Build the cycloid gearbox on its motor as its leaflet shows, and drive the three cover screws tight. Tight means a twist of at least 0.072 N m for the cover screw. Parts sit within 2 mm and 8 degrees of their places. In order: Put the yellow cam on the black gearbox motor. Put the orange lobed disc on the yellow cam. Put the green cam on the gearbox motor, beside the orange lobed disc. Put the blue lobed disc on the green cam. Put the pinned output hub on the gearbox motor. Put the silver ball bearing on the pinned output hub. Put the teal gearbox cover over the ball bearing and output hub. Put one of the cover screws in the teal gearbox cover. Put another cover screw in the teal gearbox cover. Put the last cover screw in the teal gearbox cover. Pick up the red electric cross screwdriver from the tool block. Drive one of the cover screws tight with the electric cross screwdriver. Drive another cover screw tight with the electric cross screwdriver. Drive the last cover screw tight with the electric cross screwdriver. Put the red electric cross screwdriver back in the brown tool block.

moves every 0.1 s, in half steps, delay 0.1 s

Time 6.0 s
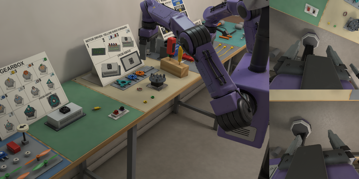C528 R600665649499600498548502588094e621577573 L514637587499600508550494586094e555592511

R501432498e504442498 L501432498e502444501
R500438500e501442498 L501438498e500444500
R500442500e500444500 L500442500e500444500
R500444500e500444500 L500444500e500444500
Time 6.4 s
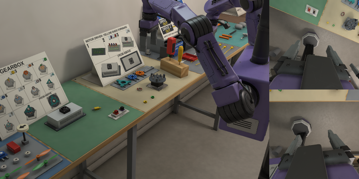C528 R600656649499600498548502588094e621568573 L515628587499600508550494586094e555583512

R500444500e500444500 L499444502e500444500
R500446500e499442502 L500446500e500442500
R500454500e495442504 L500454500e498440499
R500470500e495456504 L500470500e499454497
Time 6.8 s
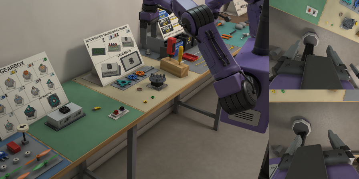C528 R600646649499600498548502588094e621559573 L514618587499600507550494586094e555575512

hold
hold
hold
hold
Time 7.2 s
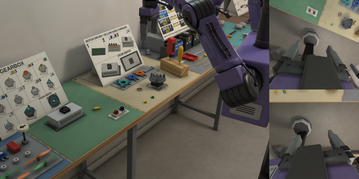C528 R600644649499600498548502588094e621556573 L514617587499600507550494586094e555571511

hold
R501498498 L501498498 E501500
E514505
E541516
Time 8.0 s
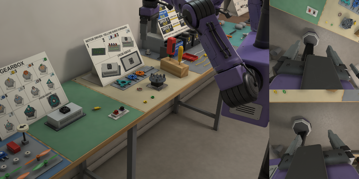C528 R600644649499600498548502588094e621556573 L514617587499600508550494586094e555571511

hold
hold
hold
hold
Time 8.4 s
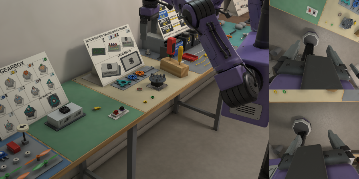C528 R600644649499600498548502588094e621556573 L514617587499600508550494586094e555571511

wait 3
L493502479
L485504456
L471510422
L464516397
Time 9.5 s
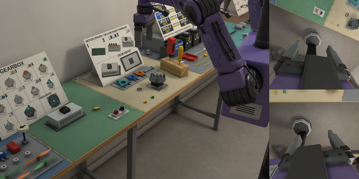C528 R600644649499600498548502588094e621556573 L507620566498600508550494586094e553562491

L461534373e487490400
L459536374e489494404
L459540374
L460540376
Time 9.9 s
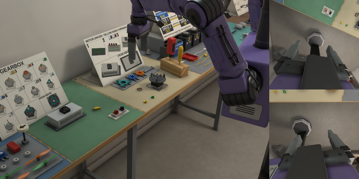C528 R600644649499600498548502588094e621556573 L501626546498600508550494586094e551561475

L463540381
L468536395
L475530416
L481520440
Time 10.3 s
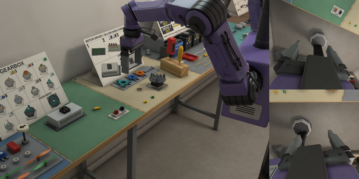C528 R600644649499600498548502588094e621556573 L495632528499600508550494586094e551562463

L488512466
hold
hold
L499500498
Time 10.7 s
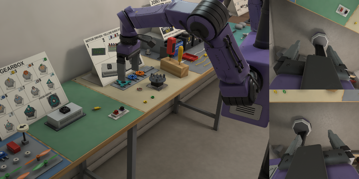C528 R600644649499600498548502588094e621556573 L493634522499600508550494586094e551562460

hold
hold
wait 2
R498504501499498498500
R493514499498496492500e491502512
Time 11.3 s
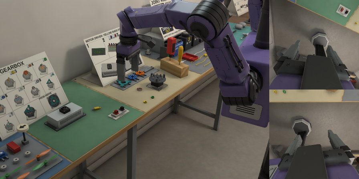C528 R600644649499600498548502588094e621556573 L493634522499600508550494586094e551562460

R483530498497492481500e479506525 Le497504495
R470550496494488469500e467510540
R456570494494482460500e453518555
R440590490495476453500e441528571
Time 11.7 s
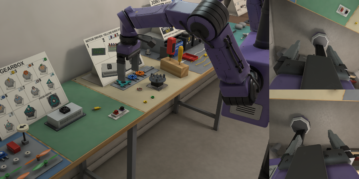C528 R596651648513599496543498590094e616557579 L493634522498600508550494586094e550563460

R425608484497470452500e433540582
R406626474500466454500e427552592
R389642460502462462500e424566598
R371654443504462473500e424582603
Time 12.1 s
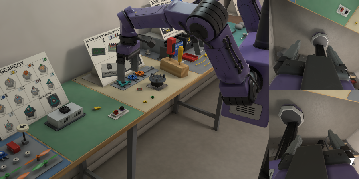C528 R586666646536593498528491596094e605565592 L493634522498600508550494586094e550563459

R356660423504464486500e428596605
R343658408504470503500e436608605
R335648398501480518500e446618602
R332634396499492532500e458624595
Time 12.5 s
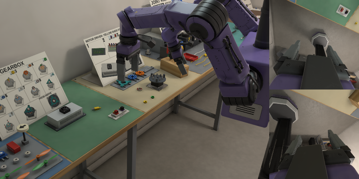C528 R565691634544589507508488599094e594581608 L493634522498600508550494586094e550563459

R336614403497508540500e473626588
R344592418495522546500e484626579
R357570441494534549500e495618571
R372554469495540546500e504610562
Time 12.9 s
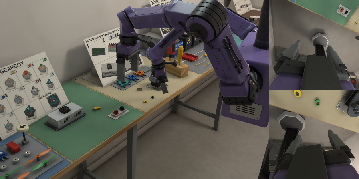C528 R539709619527596505513491599094e589601621 L493634522498600508550494586094e550563459

R392542495495544541500e511598553
R414532513496544534500e514584542
R435524524496542527500e516568534
R454518525498534522500e511550524
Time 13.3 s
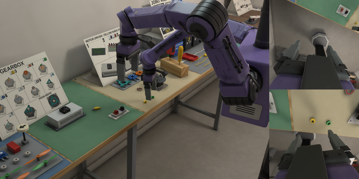C528 R522715618507600499537498593094e591615628 L493634522499600508550494586094e550563459

R472512520499522514500e511530517
R485506510500512509500e508518511
Re503508505
hold
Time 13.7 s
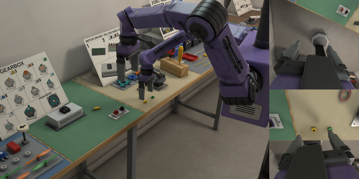C528 R517717621499600498548502588094e592619630 L493634522499600508550494586094e550563460

hold
R500514500500500500460
R498530501500500500460
R496544502500500500460
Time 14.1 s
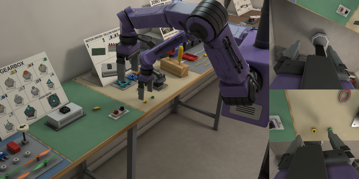C528 R517719621499600498548502587054e592620630 L493634522499600508550494586094e550563460

R496550502500500500468
R496546502
R498540501
R500526500
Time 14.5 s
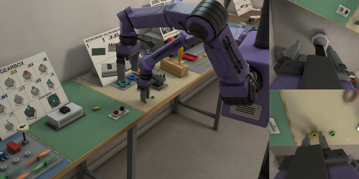C528 R516726622500600498548502587032e590625628 L493634522499600508550494586094e550563460

R500516500
R500508500
R500506500
hold
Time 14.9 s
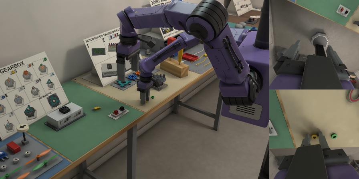C528 R516728622499600498548502587032e589627627 L493634522499600508550494586094e550563460

hold
hold
R500500500500500500468
hold
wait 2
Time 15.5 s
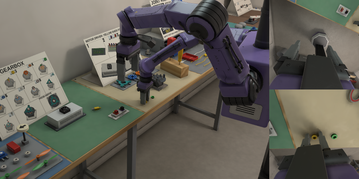C528 R516728622499600498548502587031e589627627 L493634522499600508550494586094e550563460

hold
hold
R500492500
R500478500
R500462500
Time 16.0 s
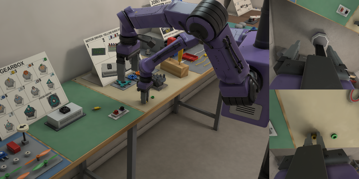C528 R516727622499600498548502587019e589626627 L493634522499600508550494586094e550563460

R502448499e512468514
R502442499e512466514
R502446499e511470512
R500458500e511474508
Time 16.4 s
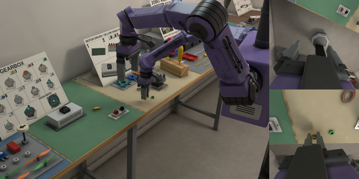C528 R516718621499600498549502587019e591621629 L493634522499600508550494586094e550563460

R500472500e505486504
R500484500
hold
hold
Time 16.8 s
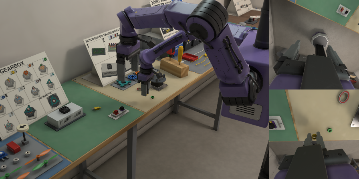C528 R516716622499600498548502587019e592619630 L493634522499600508550494586094e550563459

hold
hold
R503486510500512500500
R510470522500528500500
R519456547500548500500
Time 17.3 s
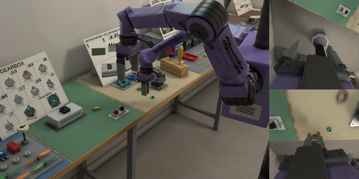C528 R516714623499600498553502585019e593618630 L493634522499600508550494586094e550563460

R528452569500564500500
R536454587500574500500e540464533
R539458597499578498500e543472533
R542466602499580498500
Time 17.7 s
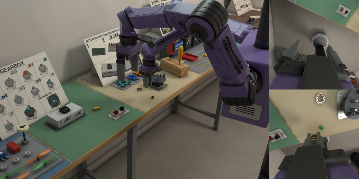C528 R522706637498600499583502556019e598612635 L493634522499600508550494586094e550563460

R543474604499580498500
R546484605500580500500
R546492605500580500500
R546500605500582500500e530502522
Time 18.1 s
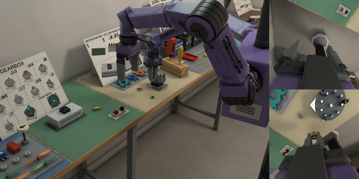C528 R529703654498600499599502516019e604609639 L493634522499600508550494586094e550563460

R545508603502580499500e527510520
R541520596502576499500
R537528585502568499500
R526528565500554500500
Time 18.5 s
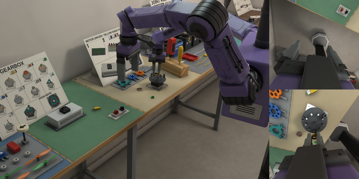C528 R536706668498600500598502480019e607611642 L493634522499600508550494586094e550562459

R520526546500538500500
R510520527
R505514513503510501500
hold
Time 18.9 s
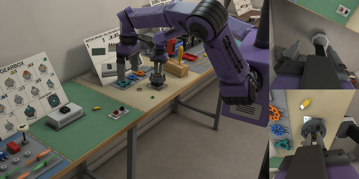C528 R538710674498600500593502463019e607614642 L493634522499600508550494586094e550562459

hold
R500500500500500500500
hold
hold
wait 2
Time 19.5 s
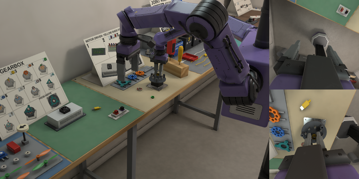C528 R538710674498600500593502463019e607614642 L493634522499600508550494586094e550562460

R499502498
R496504497
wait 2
R500508500
R502512499
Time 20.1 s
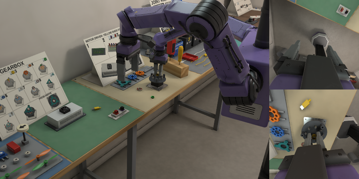C528 R538711674498600500593502463019e607615642 L493634522499600508550494586094e550562460

R502514499
hold
hold
hold
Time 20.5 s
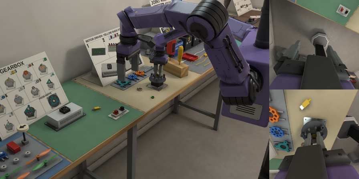C528 R538711674498600501593502463019e606615642 L493634522498600508550494586094e550562460

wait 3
R502502499
R502498499
R500498500
hold
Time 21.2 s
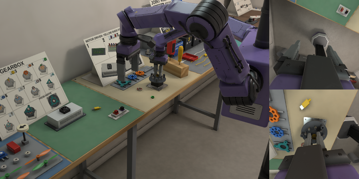C528 R538711674498600500593502463019e606615642 L493634522499600507550494586094e550562460

R498498501500502500500
R500498500
R500502500
R502506499
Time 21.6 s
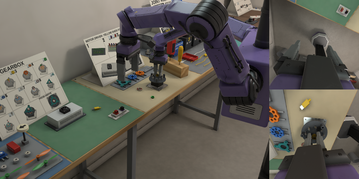C528 R538711674498600501593502462019e606615642 L493634522499600508550494586094e550562459

R502508499
hold
hold
hold
hold
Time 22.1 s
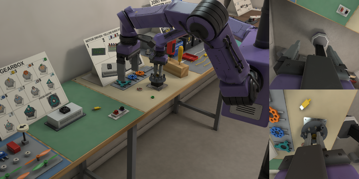C528 R538711674498600501593502462019e606615642 L493634522499600508550494586094e550562460

hold
hold
R500502500
R500498500
R502498499
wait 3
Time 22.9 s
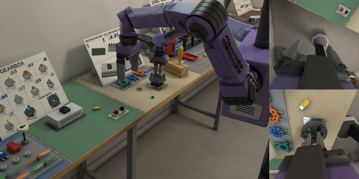C528 R538711673498600501593502462019e606615642 L493634522499600507550494586094e550562460

R500502500
R500506500
hold
hold
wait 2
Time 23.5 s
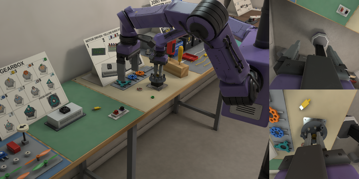C528 R538711673498600501593502462019e606615642 L493634522499600508550494586094e550562460

hold
hold
hold
R500502500
R500498500
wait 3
R498498501
R498502501
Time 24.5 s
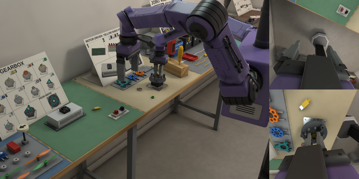C528 R538711674498600501593502462019e606615642 L493634522499600508550494586094e550562459

R499506498
R499508498
hold
hold
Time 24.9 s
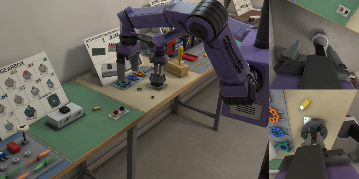C528 R538711674498600501593502462019e606615641 L493634522498600508550494586094e550562460

R502506499
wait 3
R502502499
R502498499
hold
R502496499
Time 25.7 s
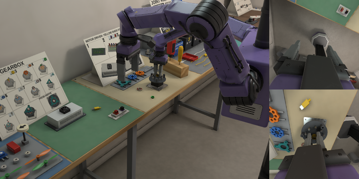C528 R538711673498600501593502462019e606615642 L493634522499600508550494586094e550562460

hold
R502498499
R502504499
R500508500
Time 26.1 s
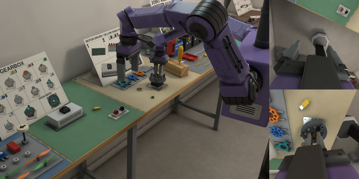C528 R538711673498600501593502462019e606614642 L493634522499600508550494586094e550562459

hold
hold
R500506500
hold
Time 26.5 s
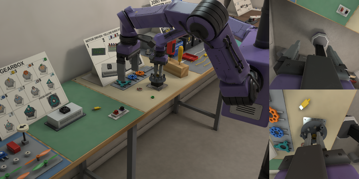C528 R538711673498600501593502462019e606615642 L493634522499600508550494586094e550562460

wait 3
R500502500
R500498500
R499498503
hold
R499498503500502500500
R499498503
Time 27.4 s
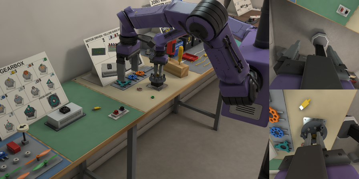C528 R538711674498600500593502462019e606615642 L493634522499600508550494586094e550562460

R501502502
R501508502
hold
hold
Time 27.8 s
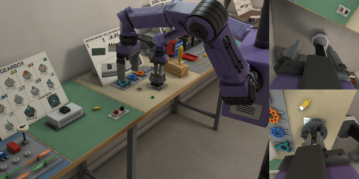C528 R538712674498600500592502462019e606615641 L493634522499600508550494586094e550562459

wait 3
R500500500
hold
hold
R500512500e504512503
R502522499
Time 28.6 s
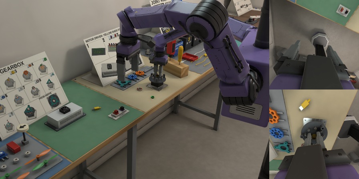C528 R538712674498600500592502462019e606615641 L493634522499600508550494586094e550562460

R503524501
R501516502
hold
R500502500500500500515
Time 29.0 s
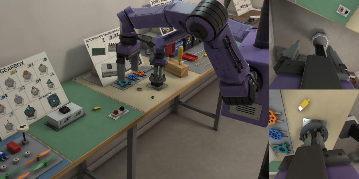C528 R538715674498600500592502462019e606618642 L493634522499600508550494586094e550562459

R500502500500500500505
hold
hold
R502498499
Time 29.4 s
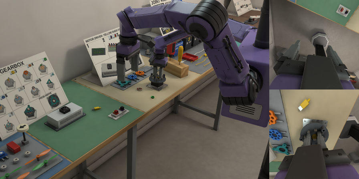C528 R538716674498600500592502462024e606618642 L493634522499600508550494586094e550562459

hold
hold
hold
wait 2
R500478500
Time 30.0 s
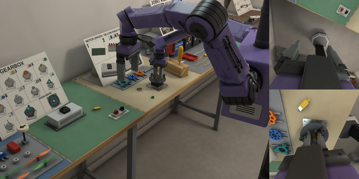C528 R538716674498600500592502462024e606618642 L493634522499600507550494586094e550562460

R504456498500498500500
R523434483500488500500
R547426465500474500500
R565422451500464500500e586416524
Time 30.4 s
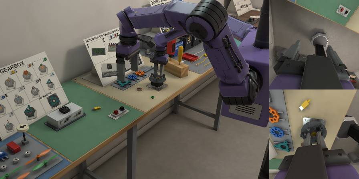C528 R541708672498600500594502466024e610611643 L492634522499600507550494586094e550562460

R569422447500460500500e592428523
R558436452499466498500
R546456464499474498500
R529476478499484498500
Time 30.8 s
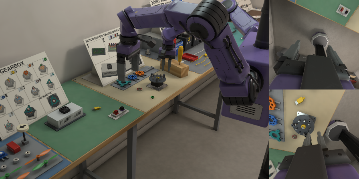C528 R550697665497600500599503484024e623601646 L493634522499600508550494586094e550563460

hold
L500500500
hold
hold
hold
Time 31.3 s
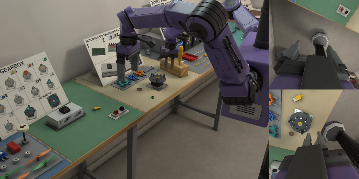C528 R552696664498600500599502488024e625600647 L493634522499600508550494586094e550562459

B502500502
B507500510
B515500521
R493502499 B523501533
R490502498 B530501543
